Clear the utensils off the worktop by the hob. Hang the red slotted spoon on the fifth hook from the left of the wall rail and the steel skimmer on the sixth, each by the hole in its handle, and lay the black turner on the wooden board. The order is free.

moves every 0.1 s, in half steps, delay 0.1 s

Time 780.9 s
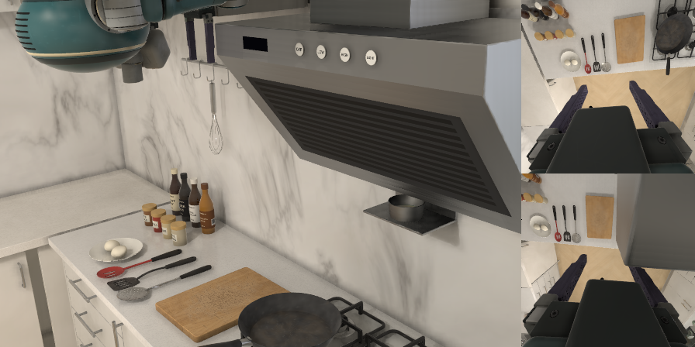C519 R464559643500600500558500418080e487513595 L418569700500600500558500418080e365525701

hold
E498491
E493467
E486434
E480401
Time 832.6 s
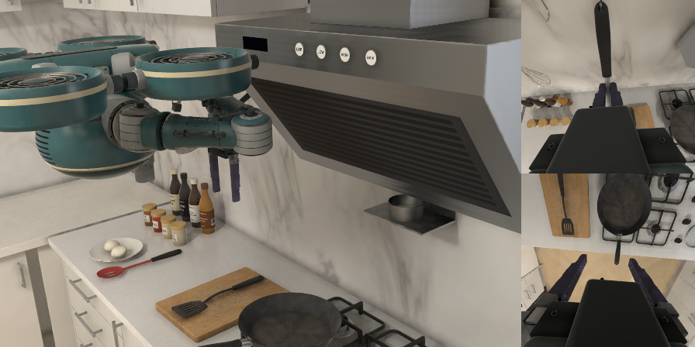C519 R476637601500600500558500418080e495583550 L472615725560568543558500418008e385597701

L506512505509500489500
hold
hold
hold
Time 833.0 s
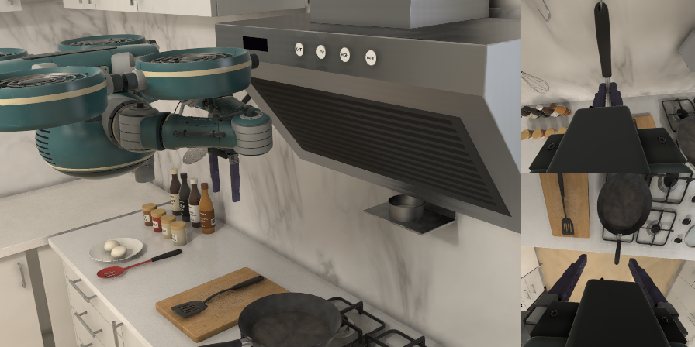C519 R476637601500600500558500418080e495583550 L474618726566560547558500418008e382600700

hold
hold
L500500500
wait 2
L508508503505500494500
L514516508509500485500
L517522508513500480500
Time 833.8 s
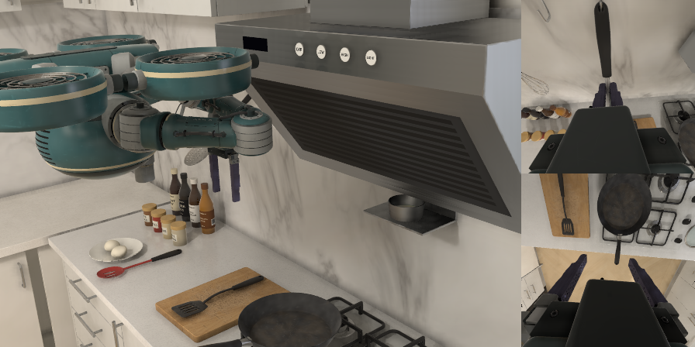C519 R476637601500600500558500418080e495583550 L475619727567556548558500418008e381601700

L515522509513500480500
L518520509512500481500
L519518512514500483500
L519518512515500481500
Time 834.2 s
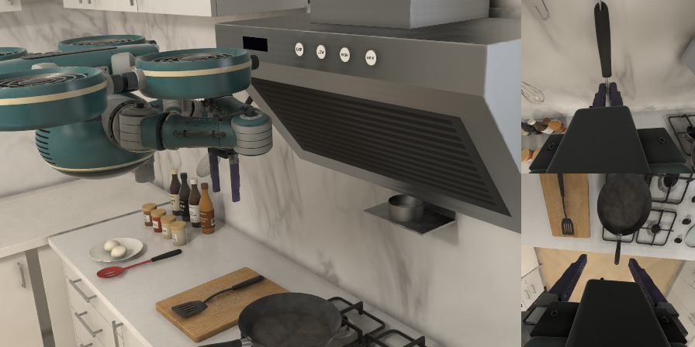C519 R476637601500600500558500418080e495583550 L479624729575541553558500418008e379607698

L517516514513500480500
L519514515513500480500
L519514515514500483500
L511510509509500489500
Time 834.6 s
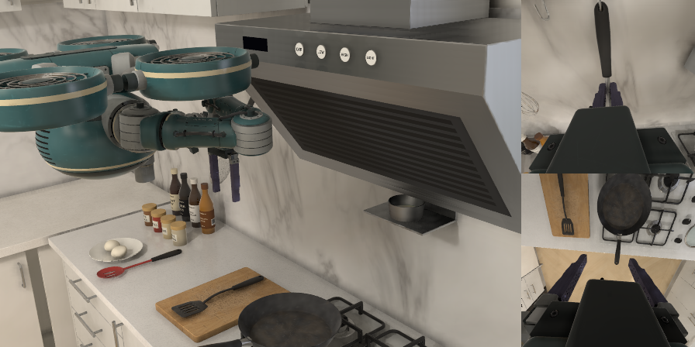C519 R476637601500600500558500418080e495583550 L483628732579524556557500418008e380614694

L503504502
hold
hold
hold
hold
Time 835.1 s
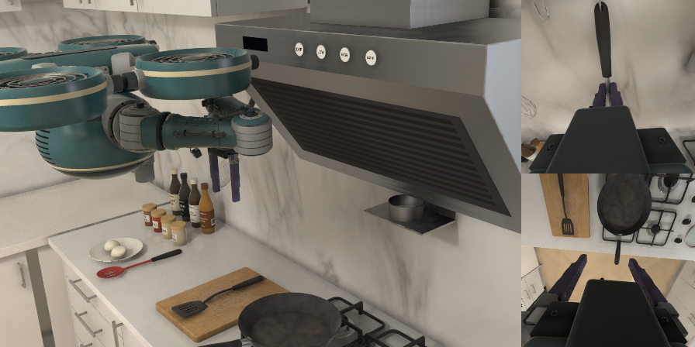C519 R476637601500600500558500418080e495583550 L484629733580520556557500418008e381618691

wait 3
L508500506506500492500
L517502511511498483500
L522506514513498480500
L522504517515500481500
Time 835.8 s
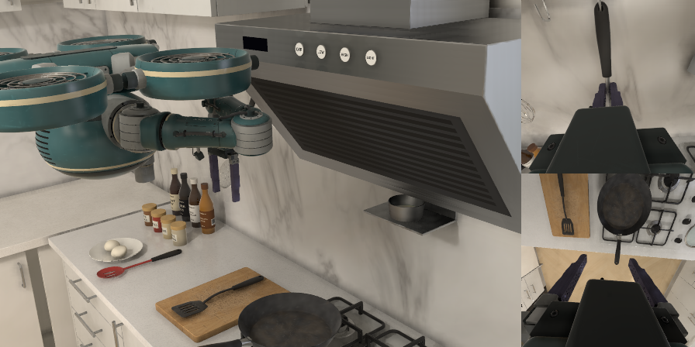C519 R476637601500600500558500418080e495583550 L485629734581513557558500418008e382621688

L522500517514500483500
L522496517512498481500e562540434
L518484526512496484500
L511478534511496489500e589504435
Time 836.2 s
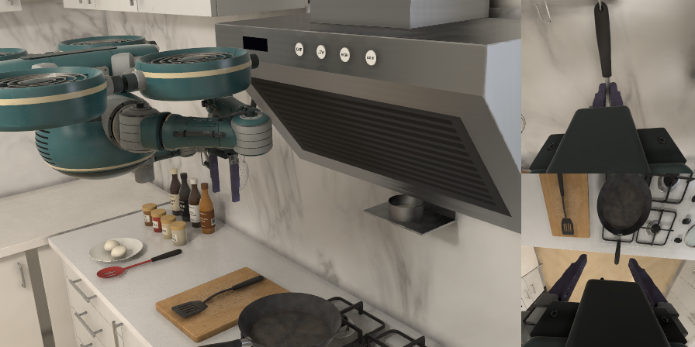C519 R476637601500600500558500418080e495584550 L490631737582496557557500418008e392631675

L512494520507498491500e589484440
L518506506504500488500
L523508503505498486500
L519510508507498488500
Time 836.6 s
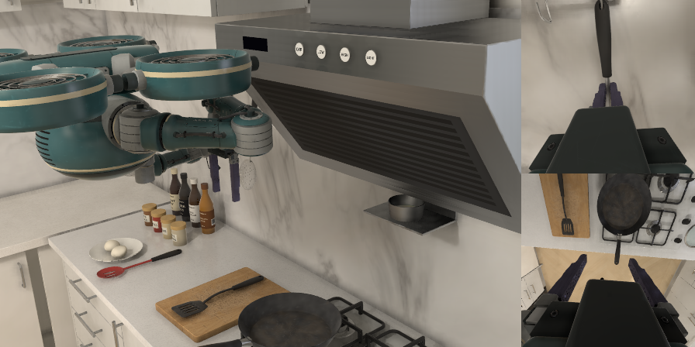C519 R476637601500600500558500418080e495584550 L493631740582487556557501418008e409630663

L514504508507500488500
L510504510506500492500
L508498506505498494500e502448565
L503494502504498495500e498460552
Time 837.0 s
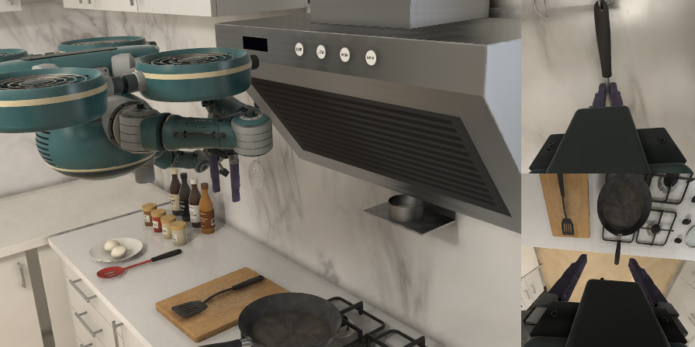C519 R476637601500600500558500418080e495584550 L496633741580477556557500418008e416621671

hold
hold
hold
hold
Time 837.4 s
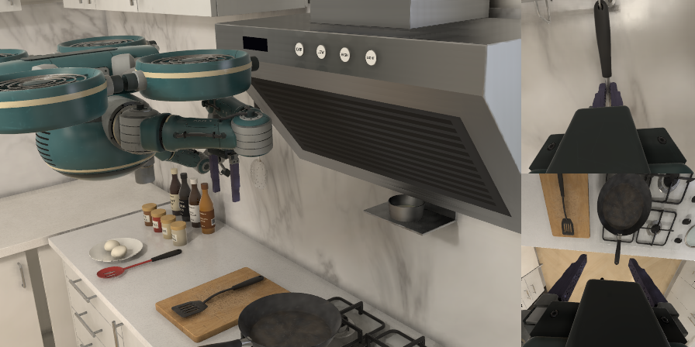C519 R476637601500600500558500418080e495584550 L497632742579474556558500419008e416616677

hold
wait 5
L500506500498502503500e502518478
L498508499
L496504499
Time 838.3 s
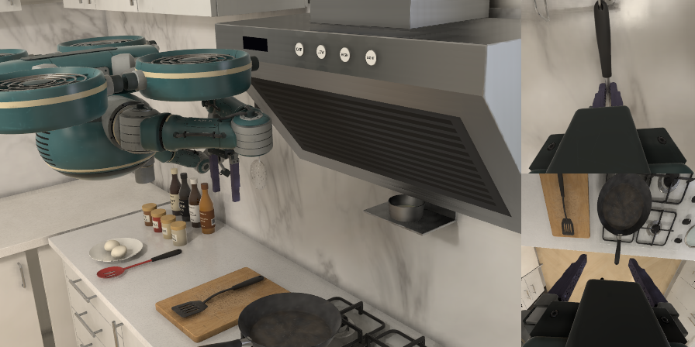C519 R476637601500600500558500418080e495584550 L497633742579476556557500418008e416617676

L497502498499498502540
L498502499499498502540
L500502497500500500540
L498502499500500500540
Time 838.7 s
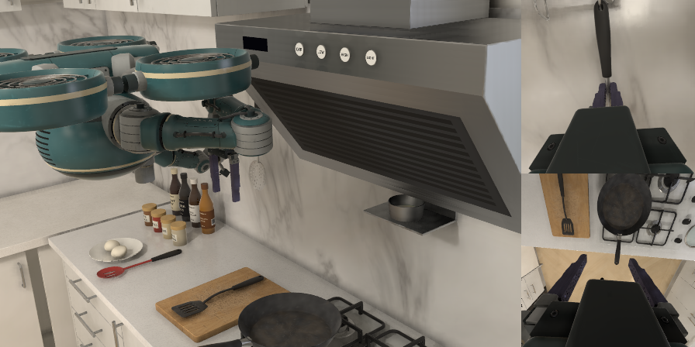C519 R476637601500600500558500418080e495584550 L496633741579477556558500418013e416620671

L499498502500500500533
hold
hold
hold
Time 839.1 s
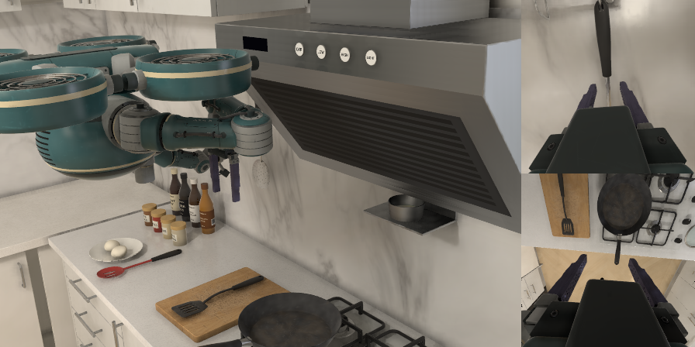C519 R476637601500600500558500418080e495584550 L496633741579477556558500418048e416620671

hold
hold
hold
hold
L489502491
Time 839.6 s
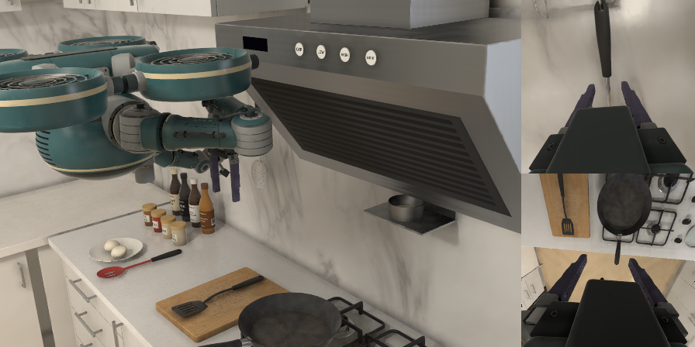C519 R476637601500600500558500418080e495584550 L496633741579477556558500418050e416620671

L477504484
L468506475
L464504475
L462506471
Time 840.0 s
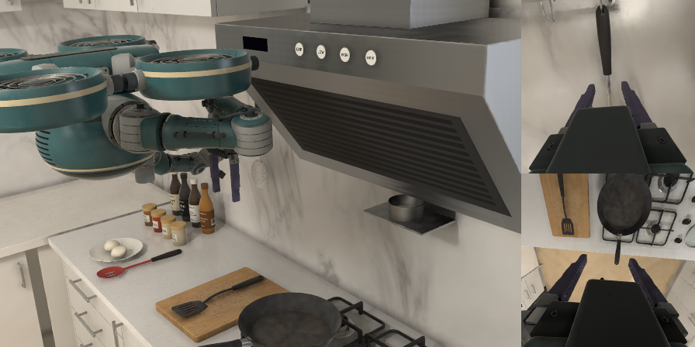C519 R476637601500600500558500418080e495584550 L492634739579477556558500418050e413627664

L464506472
L466504476e478522463
L472502481
L483500489
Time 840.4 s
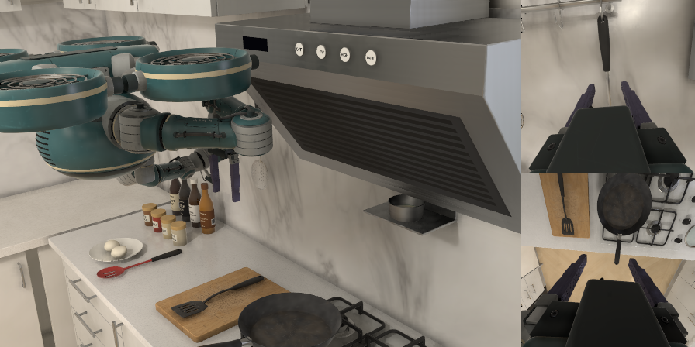C519 R476637601500600500558500418080e495584550 L484635733579477556558500418050e407634654

hold
hold
L500500500
hold
L498500503
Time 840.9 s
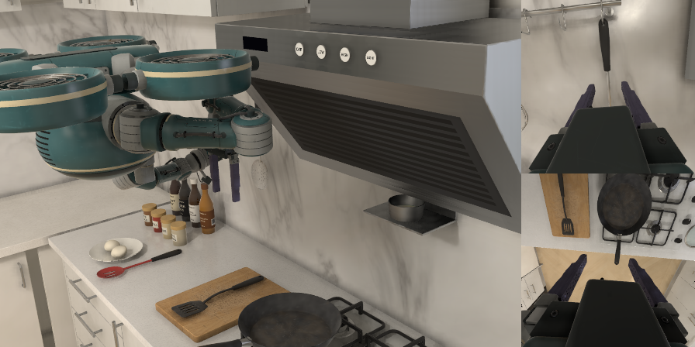C519 R476637601500600500558500418080e495584550 L482635731579477556558500418050e405635652

L490500510502496501500
L481500518502492501500
L471502528502490501500e481508511
L462504536502488504500
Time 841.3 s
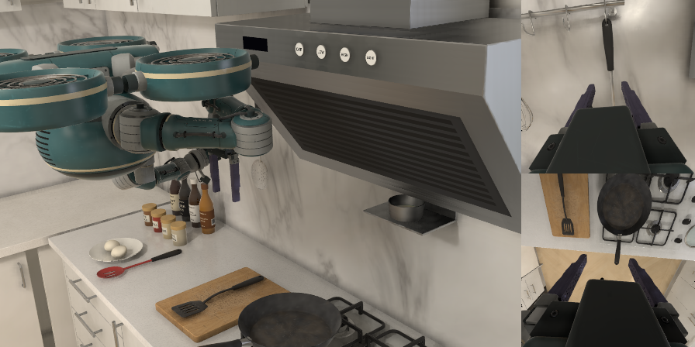C519 R476637601500600500558500418080e495584550 L480635733578477558560501420050e405635652

L451506543502484507500e468510518
L445506548502482507500e464508520
L439510552501482508500e460508522
L438512551498482509500e456508524
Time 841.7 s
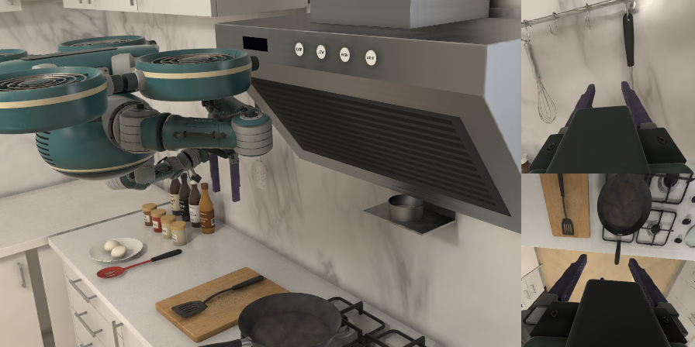C519 R476637601500600500558500418080e495584550 L470636742572479566568505427050e398637656

L436518549496482512500
L436524546492486517500e445502525
L438530541490488520500e435498531
L443540534487490523500
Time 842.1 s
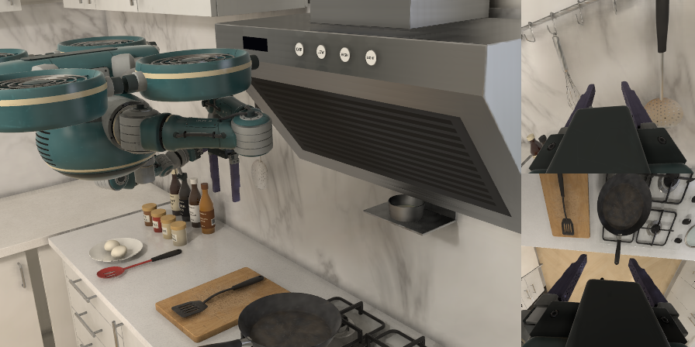C519 R476637601500600500558500418080e495584550 L456640753565487575576509436050e388639662

L448548528483494525500
L452550523482500524500
L452554519479504524500e437474542
L451554518475504526500
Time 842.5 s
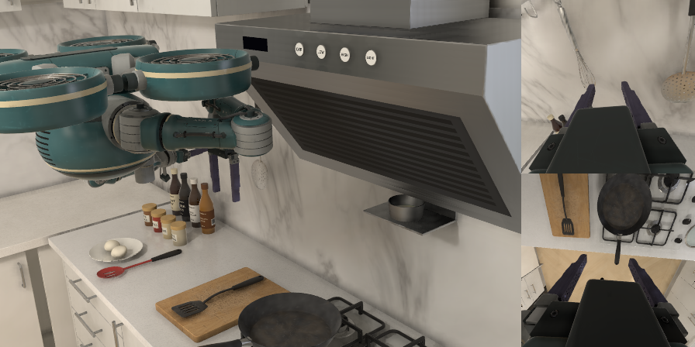C519 R476637601499600500558500418080e495584550 L445649759563507578576516437050e374636669

L447560512471506528500e440460545
L443560509471506528500
L443558499469506527500e451450540
L437552494468506528500e456446537
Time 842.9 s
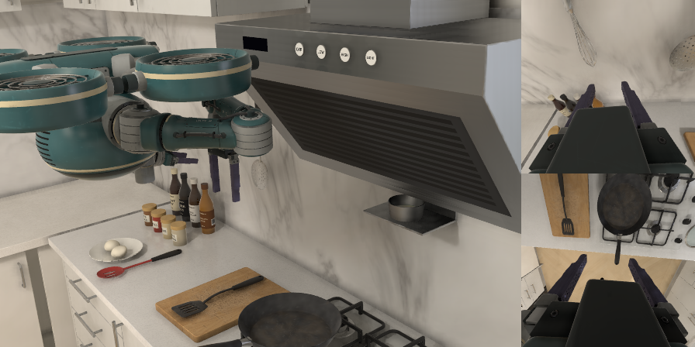C519 R476637601499600500558500418080e495584550 L434662762561534571570517431050e362628678

L434550487467508530500e462442536
L432546483468506531500
L429540478468506531500
L428532472468504528500
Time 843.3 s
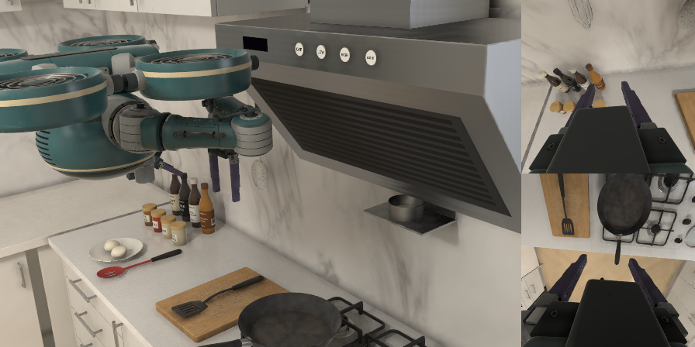C519 R476637601499600500558500418080e495584550 L419672759554561558563515424050e353616685

L431522472469504527500
L437516471472502524500e487444523
L438508472473502522500
L444502471475502519500e495450516
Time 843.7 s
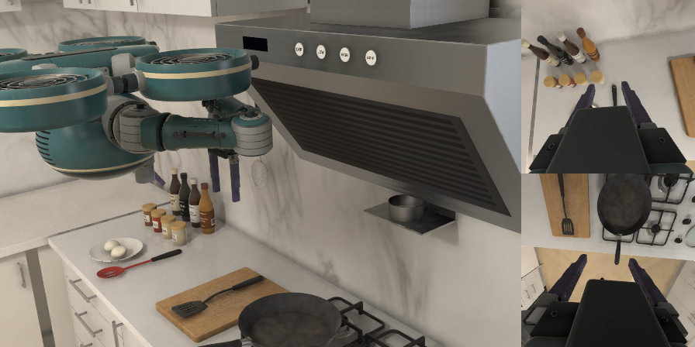C519 R476637601500600500558500418080e495584550 L404678753541582540559510420050e349603691

L451498475478500516500
L457496477482500514500e501460511
L465494480484500511500
L472490484485500509500
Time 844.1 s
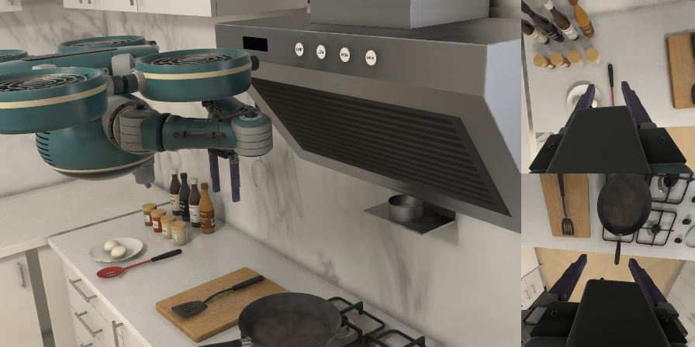C519 R476637601500600500558500418080e495584550 L393678748530592526557504418050e348594693

L480494487489498507500
L486494492494498505500
L492498494
hold
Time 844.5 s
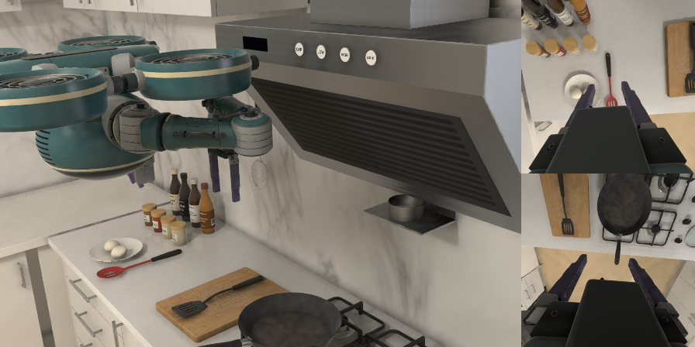C519 R476637601500600500558500418080e495584550 L389676745525595519558501418050e348589694

hold
hold
R500502500 L500502500
R500510500e500510500 L500510500e502510501
R500520500e500522500 L500520500e502520501
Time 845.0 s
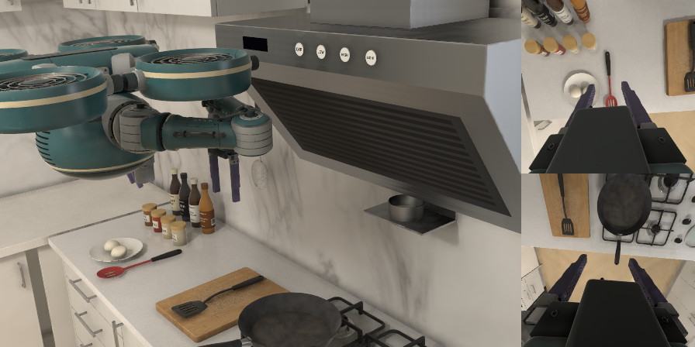C519 R476637601500600500558500418080e495584550 L388677745525595518558500418050e348589695

R500528500e500530500 L502528501e502530501
R500536500e500534500 L499536502e500540500
R500544500e500540500 L500544500e500552500
R500546500e500544500 L500548500e500552497
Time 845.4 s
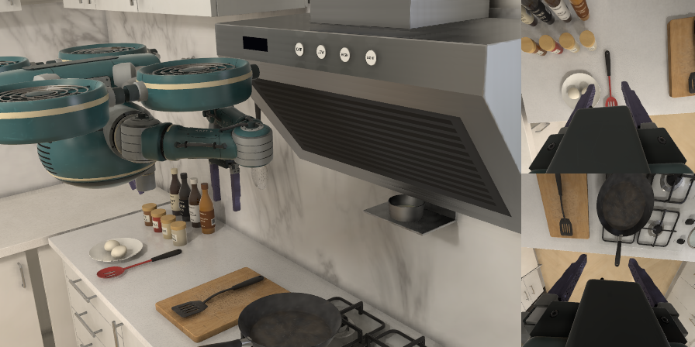C519 R476644601500600500558500418080e495590550 L388684745525595518558500418050e348595694

R500540500e500540500 L500542500e500544500
R500540500e500540500 L500540500e500542500
R500538500e500538500 L500538500e502538501
R500536500e500534500 L502534501e502536501
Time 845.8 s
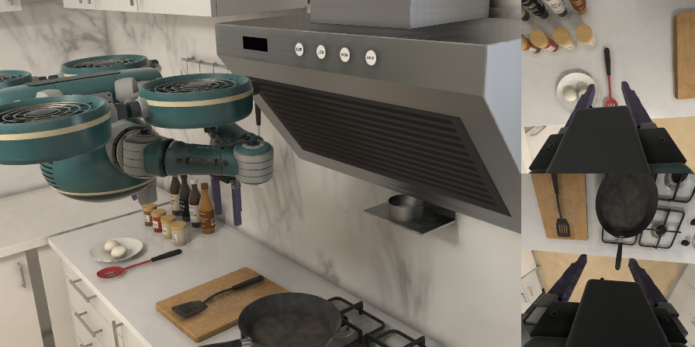C519 R476653601500600500558500418080e495599550 L388693745525595518558500418050e348605694

R500534500e500534500 L500534500e499534502
R500540500e500540500 L500540500e500538500
R500540500e500540500 L500538500e502540501
R500536500e500536500 L500534500e500536500
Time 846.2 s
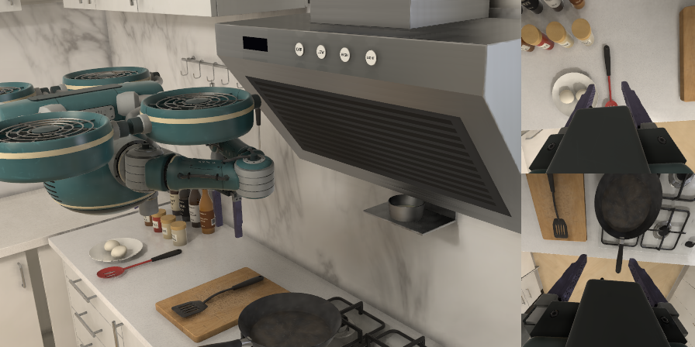C519 R476662601500600500558500418080e495607550 L388701745525595518558500418050e348613694

R500530500e500532500 L500532500e502530501
R500530500e500530500 L500530500e500532503
R500536500e500536500 L500536500e500538503
R500542500e500542500 L498544499e502544501
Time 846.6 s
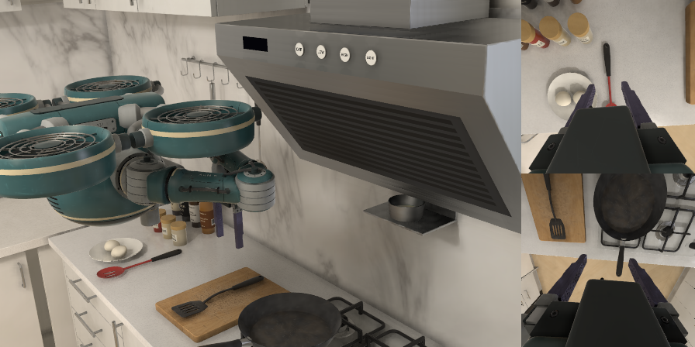C519 R476669601500600500558500418080e495614550 L388708745525595518558500418050e348620694

R500540500e500540500 L502538501e502540501
R500536500e500536500 L500534500e499534502
R500542500e500542500 L500542500e500542500
R500542500e500542500 L500544500e502544501
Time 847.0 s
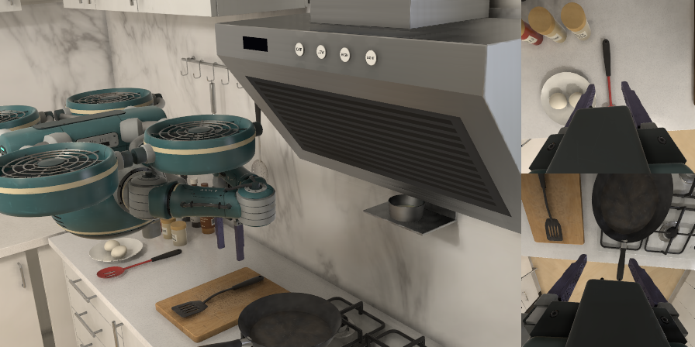C519 R476677601500600500558500418080e495622550 L388717745525595518558500418050e348629694

R500540500e500540500 L500540500e502540501
R500536500e500536500 L500536500e500536500
R500534500e500534500 L500534500e500534500
R500534500e500534500 L500534500e502534501
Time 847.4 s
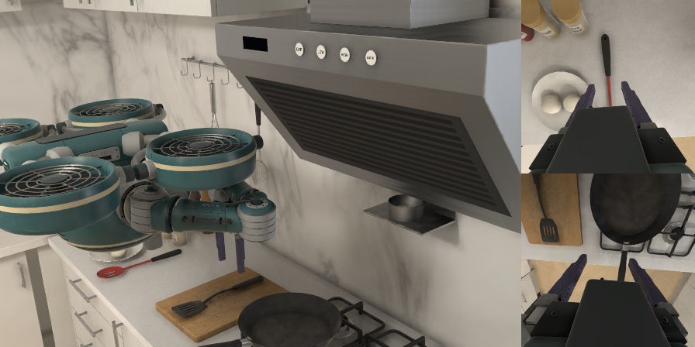C519 R476686601500600500558500418080e495631550 L388725745525595518558500418050e348637694

R500530500e500532500 L500530500e500534503
R500538500e500538500 L500538500e500540500
R500538500e500538500 L500538500e502538501
R500534500e500534500 L502534501e502534501
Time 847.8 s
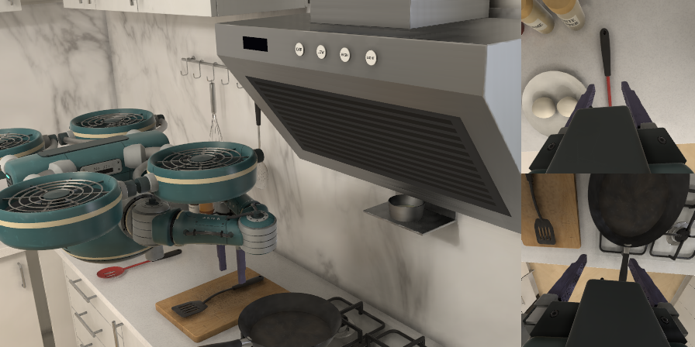C519 R476694601500600500558500418080e495639550 L388733745525595518558500418050e348645694

R500532500e500534500 L500532500e500532503
R500528500e502534501 L500526500e502522504
R500520500e502526501 L500520500e502514504
hold
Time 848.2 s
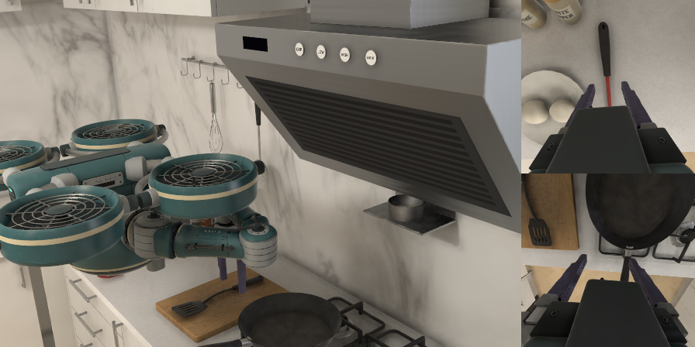C519 R476700601500600500558500418080e495646550 L388739745525595518558500418050e348651694

hold
hold
hold
hold
E504503
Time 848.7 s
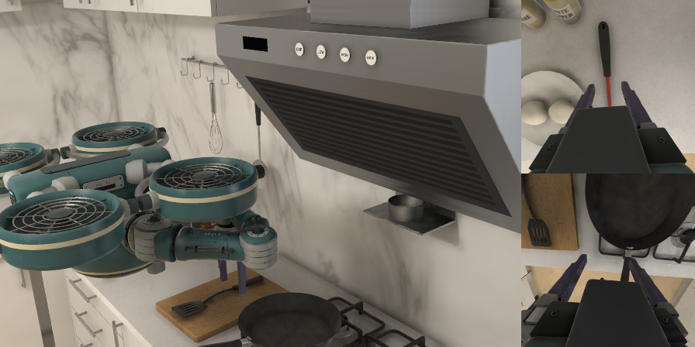C519 R476700601500600500558500418080e495647550 L388740745525595518558500418050e348652695

E524520
E555546
E588574
E609592
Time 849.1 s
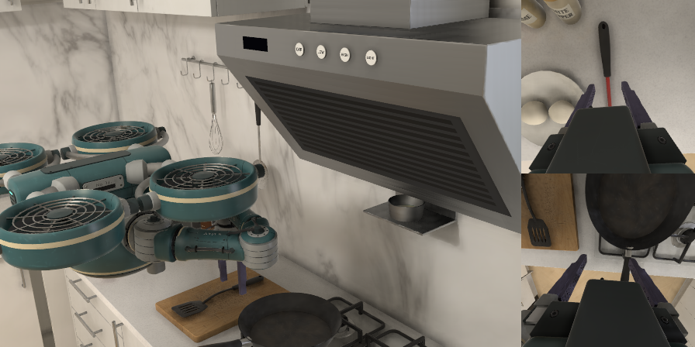C519 R476700601500600500558500418080e495647550 L388740745525595518558500418050e348652695

E612595
E595581
E562553
hold
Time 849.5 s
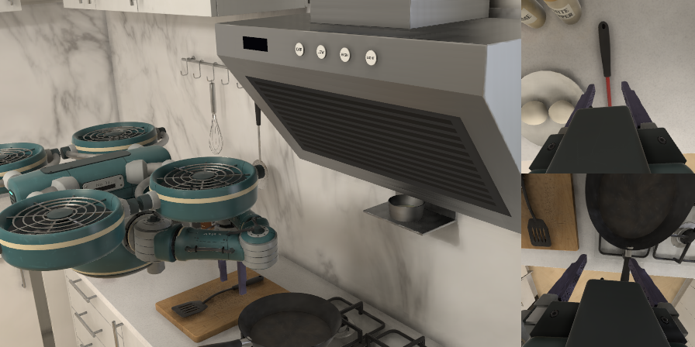C519 R476700601500600500558500418080e495647550 L388740745525595518558500418050e348652695

hold
hold
hold
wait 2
L500510500500500500497
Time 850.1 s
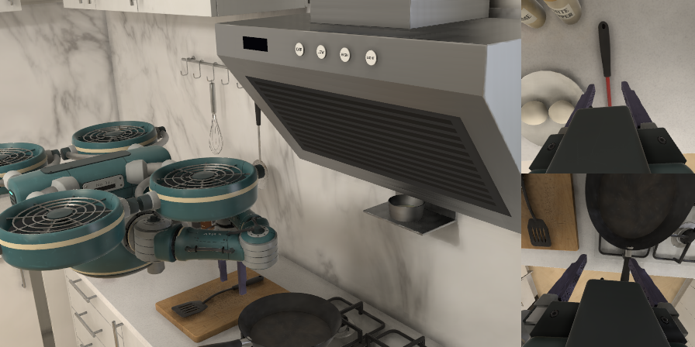C519 R476700601500600500558500418080e495648550 L388740745525595518558500418050e348652695

L500518500500500500493
L502522499
L502524501500502500490
L501526502
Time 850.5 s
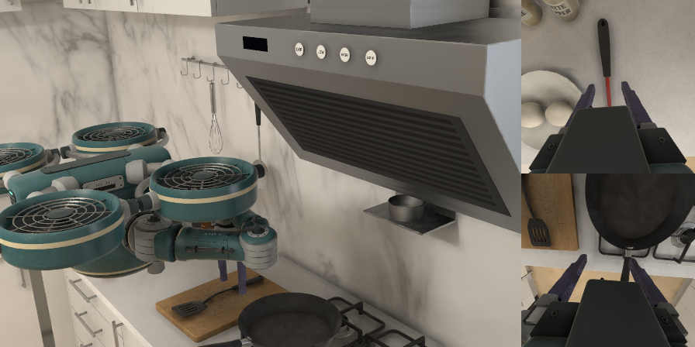C519 R476700601500600500558500418080e495648550 L389743745525595518558500418048e348657694

L501526502500500500497
L501524502
L502522501500500500496
L502518501
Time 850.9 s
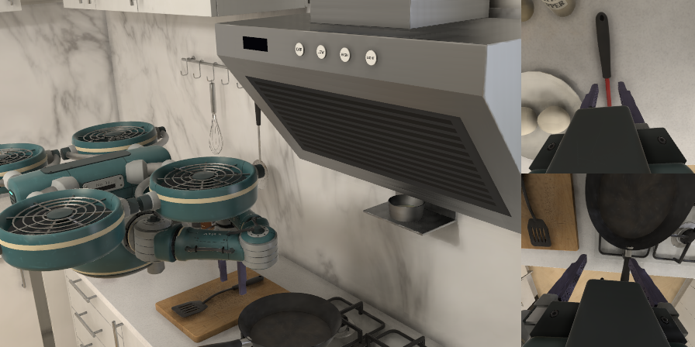C519 R476700601500600500558500418080e495648550 L389748745525595518557500418037e350664693

L502514501500500500497
L501512502
L500510500
hold
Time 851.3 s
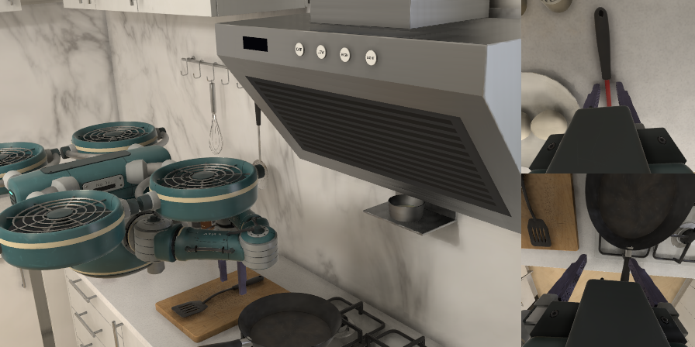C519 R476700601500600500558500418080e495648550 L389752745526595517557500418030e351667692

hold
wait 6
L501500502500500500470
hold
L500500500
